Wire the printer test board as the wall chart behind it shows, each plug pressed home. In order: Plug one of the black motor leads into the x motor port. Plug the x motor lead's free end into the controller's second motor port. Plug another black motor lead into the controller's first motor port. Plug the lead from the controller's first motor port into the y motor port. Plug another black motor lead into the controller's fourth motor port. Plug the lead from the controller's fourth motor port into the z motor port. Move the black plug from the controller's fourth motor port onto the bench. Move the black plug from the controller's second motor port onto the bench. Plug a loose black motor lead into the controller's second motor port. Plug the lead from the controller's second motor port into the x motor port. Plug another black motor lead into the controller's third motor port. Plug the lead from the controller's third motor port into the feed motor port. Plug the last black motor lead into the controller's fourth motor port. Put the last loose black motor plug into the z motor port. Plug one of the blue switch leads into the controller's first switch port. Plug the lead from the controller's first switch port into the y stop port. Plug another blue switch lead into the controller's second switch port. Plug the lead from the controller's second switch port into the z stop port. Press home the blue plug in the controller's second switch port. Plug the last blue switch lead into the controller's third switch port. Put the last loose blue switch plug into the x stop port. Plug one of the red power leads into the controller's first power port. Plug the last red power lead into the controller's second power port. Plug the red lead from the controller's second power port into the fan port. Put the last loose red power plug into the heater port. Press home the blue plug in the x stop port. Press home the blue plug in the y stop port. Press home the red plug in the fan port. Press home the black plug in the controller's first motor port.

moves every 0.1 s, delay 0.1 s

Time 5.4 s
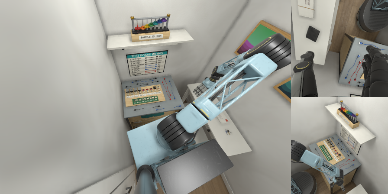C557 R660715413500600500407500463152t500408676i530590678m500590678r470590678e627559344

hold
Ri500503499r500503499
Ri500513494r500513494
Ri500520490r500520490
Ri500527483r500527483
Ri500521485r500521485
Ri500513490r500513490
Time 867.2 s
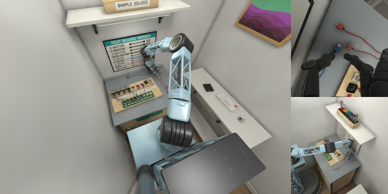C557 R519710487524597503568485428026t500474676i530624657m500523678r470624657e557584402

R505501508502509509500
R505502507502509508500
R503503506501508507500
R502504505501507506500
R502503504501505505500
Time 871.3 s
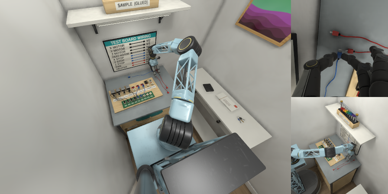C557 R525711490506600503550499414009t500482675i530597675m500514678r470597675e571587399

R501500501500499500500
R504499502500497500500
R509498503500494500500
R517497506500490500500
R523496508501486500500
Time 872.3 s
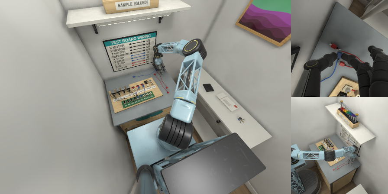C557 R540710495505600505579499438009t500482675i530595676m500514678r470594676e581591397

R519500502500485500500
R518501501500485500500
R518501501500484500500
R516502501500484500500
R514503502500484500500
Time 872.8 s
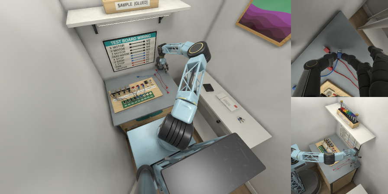C557 R548710496503600506592499461009t500482675i530595676m500514678r470594676e587593395

R514503502501484500500
R513502502501484500500
R512502501500485500500
R511502502500485500500
R510503502500484500500
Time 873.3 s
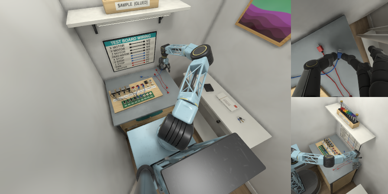C557 R556712497501600507600499491009t500482675i530595676m500514678r470594676e594597393

R510504501500484500500
R508505501500484500500
R506506501500485500500
R502507501500488500500
R501509501500492500500
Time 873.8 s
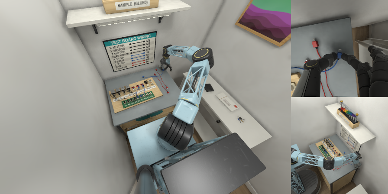C557 R559714498499600507599499517009t500482675i530595676m500514678r470594676e597601392

R500510501500496500500
R500510500
R499506500
R500503500
hold
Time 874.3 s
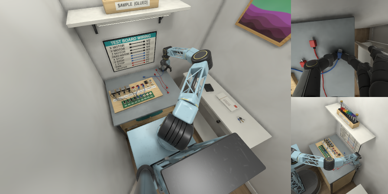C557 R559718498499600507598500522009t500482675i530595676m500514678r470594676e597605393

hold
Rt500508497m500487495
Rt500501500m500499500
Rt500499500m500501500
Rt500499500
Rt500499500
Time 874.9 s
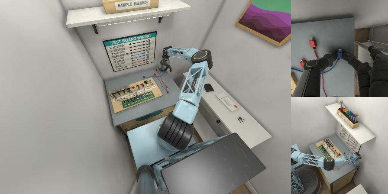C557 R559718498499600507598500522011t500481675i530595676m500516678r470594676e597605393

Rt500498500m500501500
Rt500497500m500502500
Rt500496500
Rm500502500
Rt500496501
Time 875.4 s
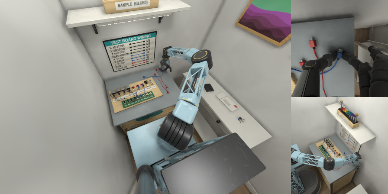C557 R559718498499600507598499522014t500479674i530595676m500517677r470594676e597605393

Rt500493501i500505497m500507500r500506497
R500501500t500491502i500516492m500509501r500518491
R500501500502500500500t500491502i500517491m500508501r500520489
R500501499505500501500t500492502i500519488m500506501r500518488
R500501498509500502500t500498501i500516488m500499500r500514489
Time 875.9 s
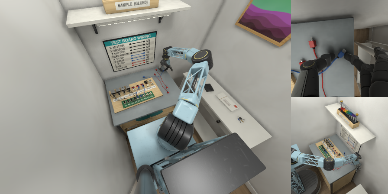C557 R560718498499600509598499522028t500474675i530610668m500525678r470612667e597604393

R501502497513501502500t500506499i500507494m500488497r500506495
R501502496516502503500t500513496i500498502m500478492r500495504
R501501496517502503500t500516494i500492506m500476490
R501500496517502503500t500496502i500505496m500509503r500505496
R501498497517502503500t500491504i500505496m500517507e507474488
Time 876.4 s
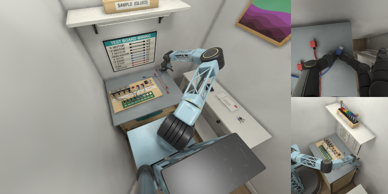C557 R560718498495594533598498520002t500482672i530615665m500508672r470616664e607596385

R501499497516501503500t500489504i500511491m500518506
R500499497513501503500t500495502i500505495m500506502
R500500498511501503500t500499500i500502498
R500500498510501502500t500501500i500503498m500498500
R500500497510501502500i500504496
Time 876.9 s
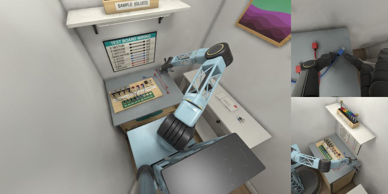C557 R560718497492583555599498517028t500473676i530622660m500525679r470624657e609587381

R500500497511501502500i500502498e536533481
R500499498512501503500e544547476
R501498498514501503500
R501496499515501503500
R500497499515501503500e532556474
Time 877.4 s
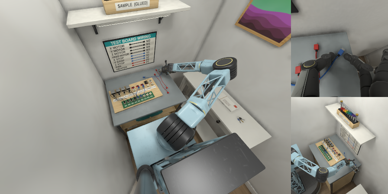C557 R560717496490570570599499515026t500474676i530625657m500523678r470624657e625603372

R500498500514501503500
R501499500511501502500
R501500500507501502500
R501500500504501501500
R500501500
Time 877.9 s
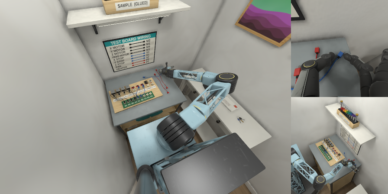C557 R560716496488557582599500514026t500474676i530625657m500523678r470624657e636624362

hold
hold
hold
R500501502500505500500t500501500
R500501504500510500500
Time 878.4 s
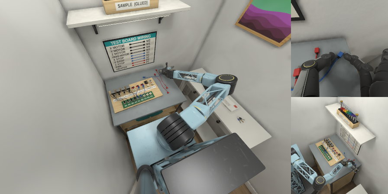C557 R560716497491556582599500511026t500474676i530625657m500523678r470624657e636628362

R499502505499512500500
R499502505499512500500
R500502505499512499500
R500503505499512499500
R499505504500509500500
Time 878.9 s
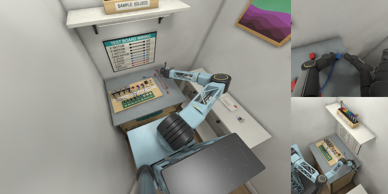C557 R561717499508557582600500490025t500475676i530625657m500523678r470624657e631631368

R499507502500505500500t500501499m500498499
R500507500t500501500m500498500
R499505499t500501500
R499503499
hold
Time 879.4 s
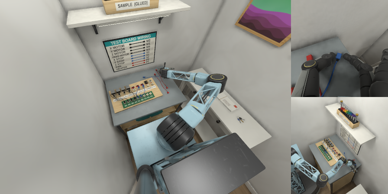C557 R560719500511557581599500486022t500476676i530625657m500521678r470624657e629634370

hold
Rt500502500m500498500
Rt500505500m500494500
hold
Rt500505500m500494500
Rt500506500m500494500
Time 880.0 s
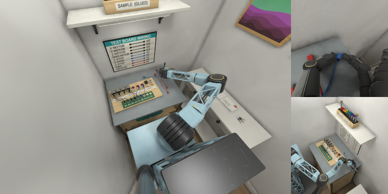C557 R560719500511557582599501486015t500478676i530625657m500516679r470624657e629634370

Rt500504499m500495498
R502503500499501499500t500510496i500495505m500485493r500497502
Rt500516493i500493506m500477488r500493506
Rt500518492i500493506m500476488r500493506
Rt500518492i500492506r500492506
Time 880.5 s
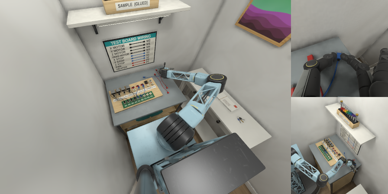C557 R560719500512557581599501485008t500481676i530620661m500512677r470620661e629634370

Rt500517493i500492506m500479490r500492506
Ri500492506r500492506
Ri500492505r500492505
Ri500492505
hold
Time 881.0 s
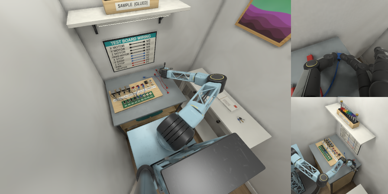C557 R560719500512557581599501485006t500482675i530607670m500511677r470607671e629634370

R501499500i500494503r500495503
R501496500r500494503
R500491499i500496502
R499486497t500511496i500495502m500485494r500496502e502492499
R497481495497502500500t500506498i500495502m500492497r500495502
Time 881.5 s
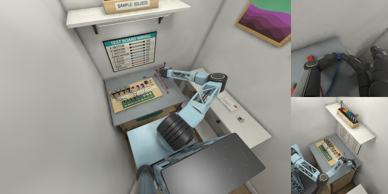C557 R560716499512557581599500485006t500483675i530599675m500512677r470599674e629631370

R495480495495505501500i500496502
R495485497496504501500t500507498i500497501m500489496
Rt500509497i500499501m500486494
R500500500t500507497i500499500m500488495r500499500
Rt500506498m500490496
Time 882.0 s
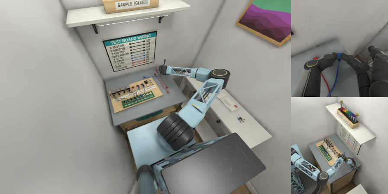C557 R559710498515561577598500481006t500483675i530595677m500513678r470595676e628625371

hold
hold
hold
hold
hold
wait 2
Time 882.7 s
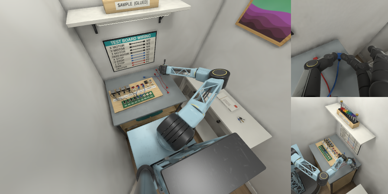C557 R559710498515561577598500481007t500482675i530594676m500513678r470594676e628625371

hold
hold
hold
hold
hold
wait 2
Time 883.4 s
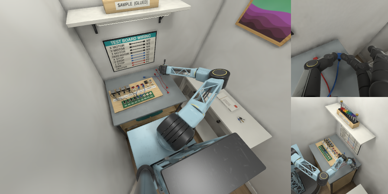C557 R559710498515561577598500481007t500482675i530594676m500513678r470594676e628625371

hold
hold
hold
hold
hold
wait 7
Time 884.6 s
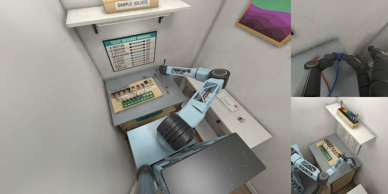C557 R559710498515561577598500481007t500482675i530594676m500513678r470594676e628625371

hold
hold
hold
R504504502502499499500
R508509504504497499500
